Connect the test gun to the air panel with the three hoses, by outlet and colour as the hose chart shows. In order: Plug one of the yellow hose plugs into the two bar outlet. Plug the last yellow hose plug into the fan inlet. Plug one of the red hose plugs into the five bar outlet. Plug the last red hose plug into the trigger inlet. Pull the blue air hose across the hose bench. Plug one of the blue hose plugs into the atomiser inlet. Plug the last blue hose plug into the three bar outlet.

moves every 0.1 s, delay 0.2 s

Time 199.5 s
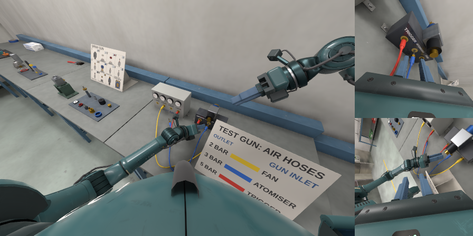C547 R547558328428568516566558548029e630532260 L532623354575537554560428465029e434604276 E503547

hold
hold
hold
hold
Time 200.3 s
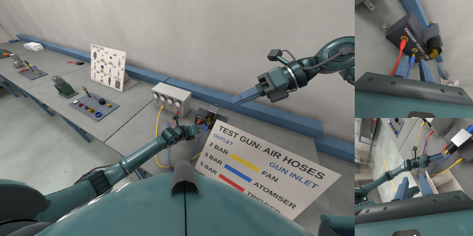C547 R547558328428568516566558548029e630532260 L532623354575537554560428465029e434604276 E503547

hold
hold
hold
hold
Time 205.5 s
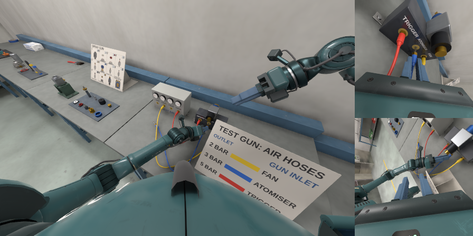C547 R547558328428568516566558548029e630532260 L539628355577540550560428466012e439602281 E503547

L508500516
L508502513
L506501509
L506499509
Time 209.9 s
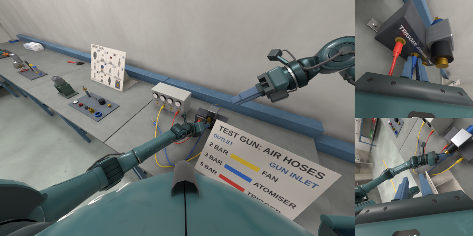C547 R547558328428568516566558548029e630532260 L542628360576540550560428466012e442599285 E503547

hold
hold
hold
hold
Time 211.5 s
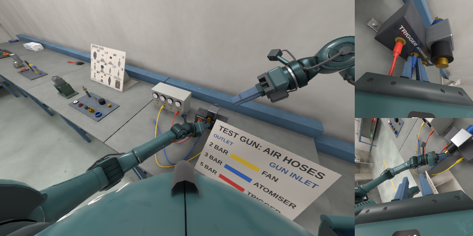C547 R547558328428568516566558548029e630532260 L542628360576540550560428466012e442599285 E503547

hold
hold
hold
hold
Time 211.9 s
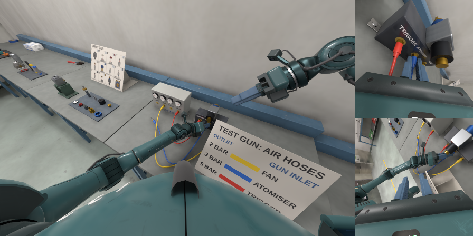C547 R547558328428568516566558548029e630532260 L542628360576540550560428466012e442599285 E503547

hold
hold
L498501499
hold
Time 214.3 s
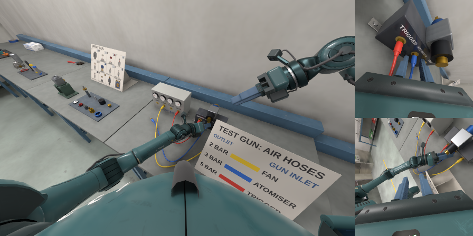C547 R547558328428568516566558548029e630532260 L542628360577540550560428466029e442599285 E503547

hold
hold
hold
hold
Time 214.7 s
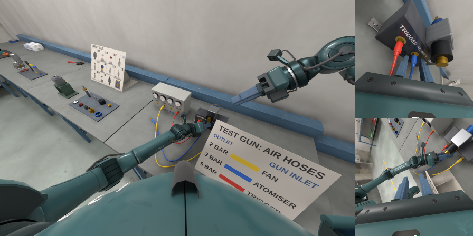C547 R547558328428568516566558548029e630532260 L542628360577540550560428466029e442599285 E503547

hold
hold
hold
hold
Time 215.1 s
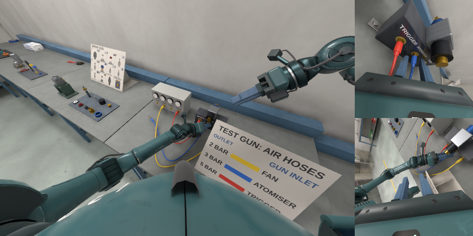C547 R547558328428568516566558548029e630532260 L542628360577540550560428466029e442599285 E503547

hold
hold
hold
hold
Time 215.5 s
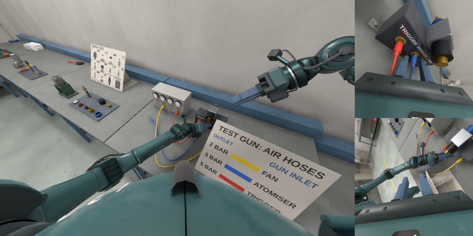C547 R547558328428568516566558548029e630532260 L542628360577540550560428466029e442599285 E503547

hold
hold
hold
hold
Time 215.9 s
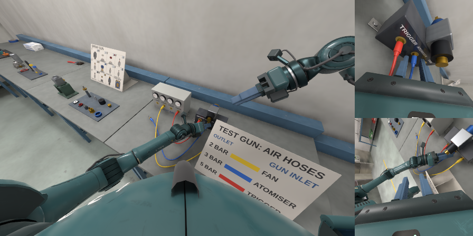C547 R547558328428568516566558548029e630532260 L542628360577540550560428466029e442599285 E503547

hold
hold
hold
hold
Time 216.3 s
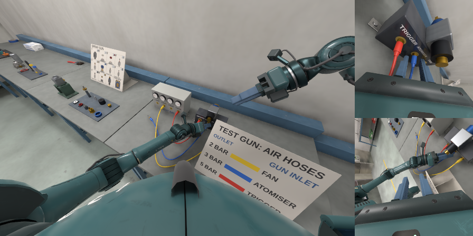C547 R547558328428568516566558548029e630532260 L542628360577540550560428466029e442599285 E503547

hold
hold
hold
hold
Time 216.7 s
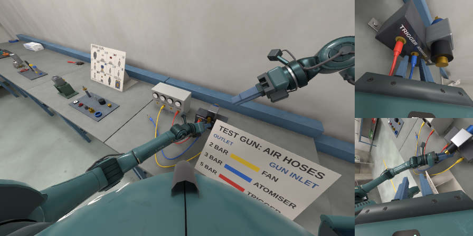C547 R547558328428568516566558548029e630532260 L542628360577540550560428466029e442599285 E503547

hold
hold
hold
hold
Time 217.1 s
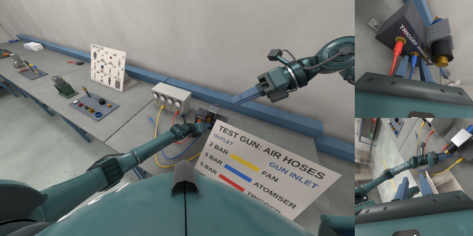C547 R547558328428568516566558548029e630532260 L542628360577540550560428466029e442599285 E503547

hold
hold
hold
hold
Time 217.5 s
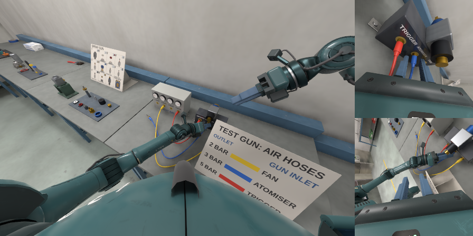C547 R547558328428568516566558548029e630532260 L542628360577540550560428466029e442599285 E503547

hold
hold
hold
hold
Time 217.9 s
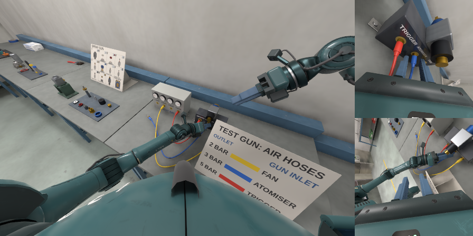C547 R547558328428568516566558548029e630532260 L542628360577540550560428466029e442599285 E503547

hold
hold
hold
hold
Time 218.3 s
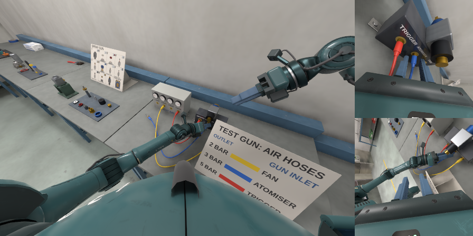C547 R547558328428568516566558548029e630532260 L542628360577540550560428466029e442599285 E503547

hold
hold
hold
hold
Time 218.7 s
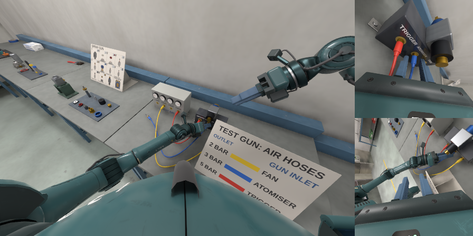C547 R547558328428568516566558548029e630532260 L542628360577540550560428466029e442599285 E503547

hold
hold
hold
hold
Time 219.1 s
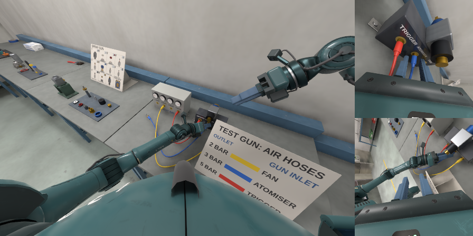C547 R547558328428568516566558548029e630532260 L542628360577540550560428466029e442599285 E503547

hold
hold
hold
hold
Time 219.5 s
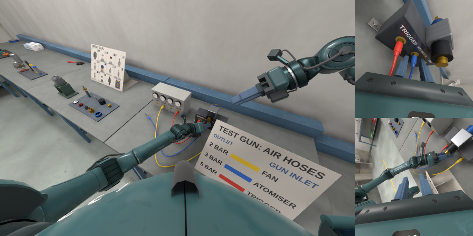C547 R547558328428568516566558548029e630532260 L542628360577540550560428466029e442599285 E503547

hold
hold
hold
hold
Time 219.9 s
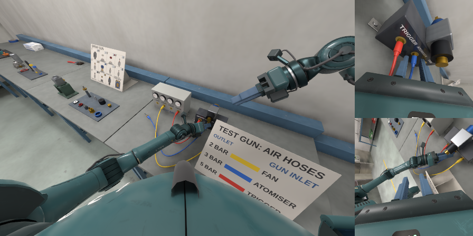C547 R547558328428568516566558548029e630532260 L542628360577540550560428466029e442599285 E503547

hold
hold
hold
hold
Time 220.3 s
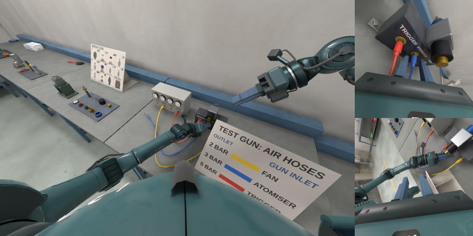C547 R547558328428568516566558548029e630532260 L542628360577540550560428466029e442599285 E503547

hold
hold
hold
hold
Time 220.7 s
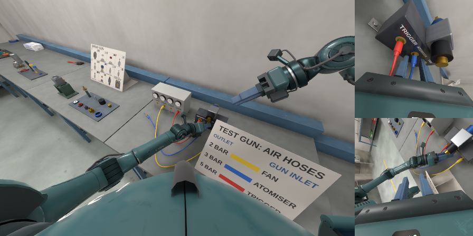C547 R547558328428568516566558548029e630532260 L542628360577540550560428466029e442599285 E503547

hold
hold
hold
hold
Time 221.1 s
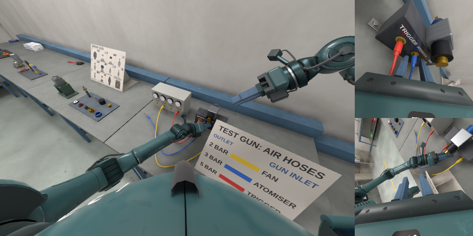C547 R547558328428568516566558548029e630532260 L542628360577540550560428466029e442599285 E503547

hold
hold
hold
hold
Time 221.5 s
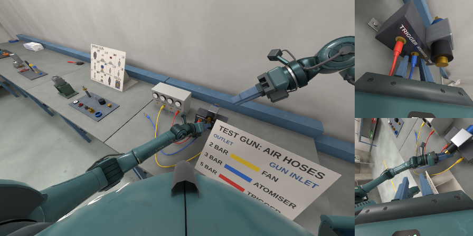C547 R547558328428568516566558548029e630532260 L542628360577540550560428466029e442599285 E503547

hold
hold
L492495495
L482490491
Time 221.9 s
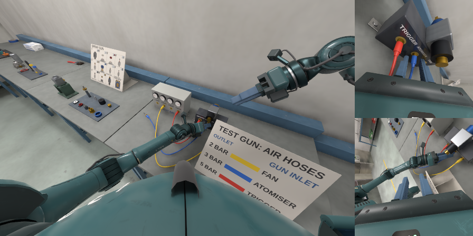C547 R547558328428568516566558548029e630532260 L542628360577540550560428466029e442599285 E503547

L470487490e467502493
L461486493
L454489501
L451491510
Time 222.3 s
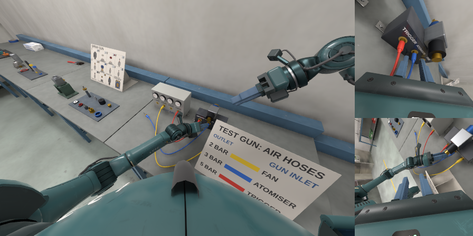C547 R547558328428568516566558548029e630532260 L535624357576540550560428466029e434600282 E503547

L450494517
L452496521499500500500
L452498525
L453500526499500501503
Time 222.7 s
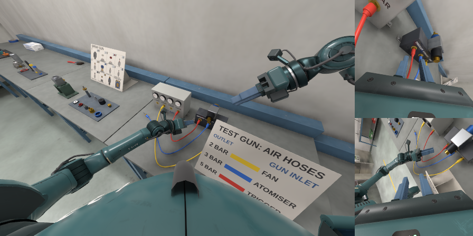C547 R547558328428568516566558548029e630532260 L515620360577540550560428466029e416595283 E503547

L453502527497502504500
L454502527493503507500
L455502527490503510500
L456503525489502512500
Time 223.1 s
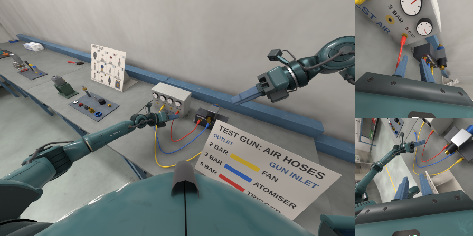C547 R547558328428568516566558548029e630532260 L495620371576543549562429467032e404583289 E503547

L460503523489499513500
L464504520490495514500
L470503517492491514500
L474503513494488513500
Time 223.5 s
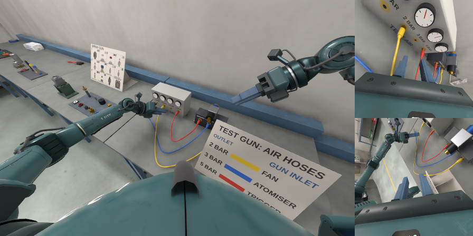C547 R547558328428568516566558548029e630532260 L476621381569561539572435476032e403575295 E503547

L478502510496486512500
L482501508497485512500
L485500507498485511500
L487500506499485510500
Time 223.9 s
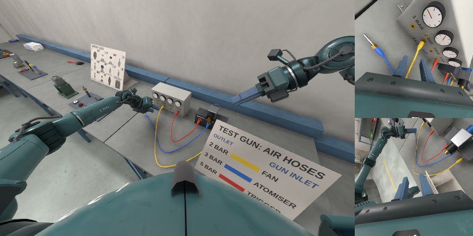C547 R547558328428568516566558548029e630532260 L465622387549576542585448494032e403568299 E503547

L488500504500485510500
L490500502501485511503
L491499502501484511500
L491500501501484510500
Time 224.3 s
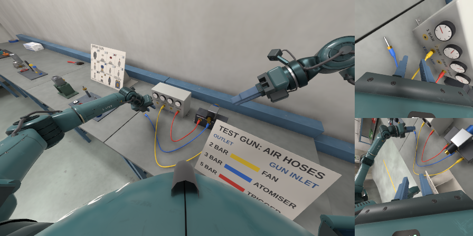C547 R547558328428568516566558548029e630532260 L459622390527583549591462515032e404564301 E503547

L491500500501485510500e510496507
L493500499502485511500
L493499498502485512500
L494500496502486512500
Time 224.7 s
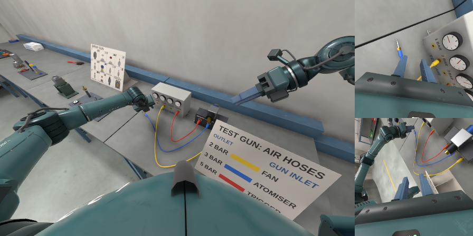C547 R547558328428568516566558548029e630532260 L455622390499584554590478537035e409563305 E503547

L494500496502486512500
L495500495501486512500
L497501494501487511500
L499502493501489510500
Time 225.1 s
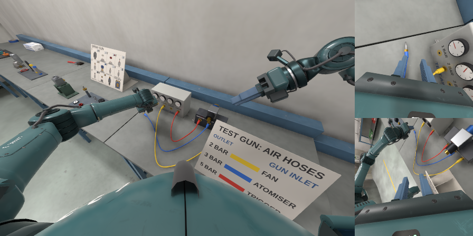C547 R547558328428568516566558548029e630532260 L452622389476581554584490553035e414564307 E503547

L501508492500493507500
L503511491e506501502
L503510493e500497501
L501504497e499495502
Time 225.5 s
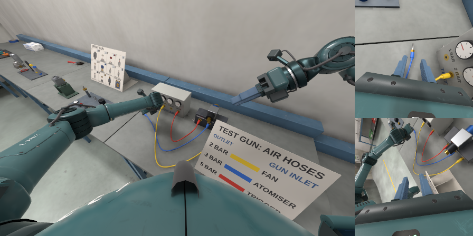C547 R547558328428568516566558548029e630532260 L452624386457576549575500566035e422565309 E503547

L501502499
hold
hold
hold
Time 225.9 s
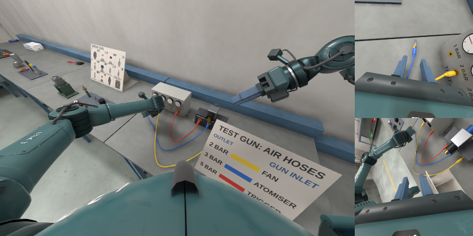C547 R547558328428568516566558548029e630532260 L452626384456576549575501566035e422563310 E503547

hold
hold
hold
hold
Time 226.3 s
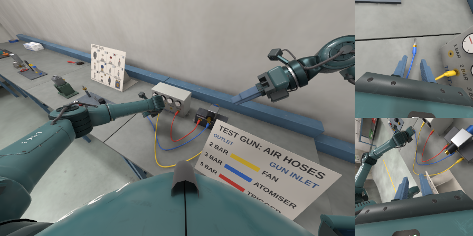C547 R547558328428568516566558548029e630532260 L453626384457576549575501566035e422563310 E503547

hold
hold
hold
hold
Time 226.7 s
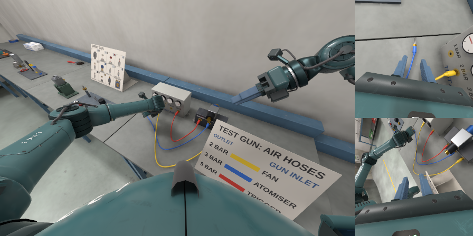C547 R547558328428568516566558548029e630532260 L453626384457576549575501566035e422563310 E503547

hold
hold
hold
hold
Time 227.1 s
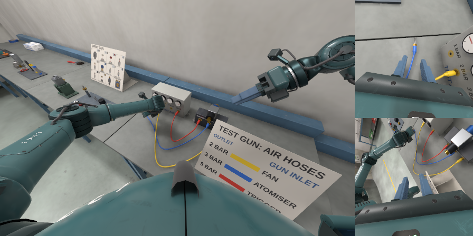C547 R547558328428568516566558548029e630532260 L453626384457576549575501566035e422563310 E503547

L493504508501500500500
L486509517
L484515519501499500500
L487518516
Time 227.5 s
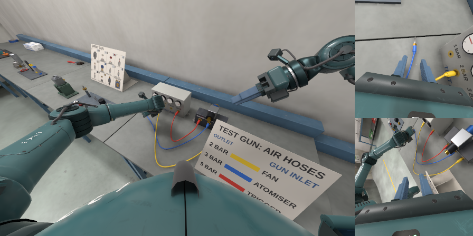C547 R547558328428568516566558548029e630532260 L452627385457576549575500566035e422564310 E503547

L492519511
L495518506
L499515503
L499512501e507501500
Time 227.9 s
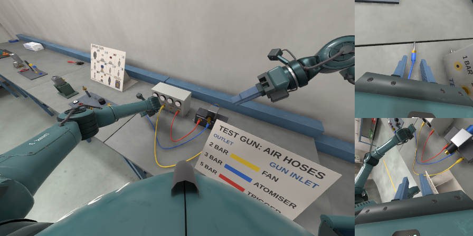C547 R547558328428568516566558548029e630532260 L446634392456575549574500567035e427566310 E503547

hold
hold
hold
L500502500500500501465
